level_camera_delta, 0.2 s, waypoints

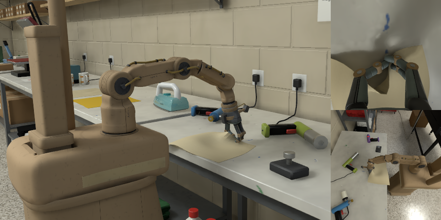R 251 434 1480, 18 98 8, 59 -4 -81, 0, tips 0 -1 113, 10 4 117, -10 10 118. Camera 445, -1 20 98, 100 4 0

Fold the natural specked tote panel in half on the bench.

R500500500501500500500t500505500i500494500m500489498
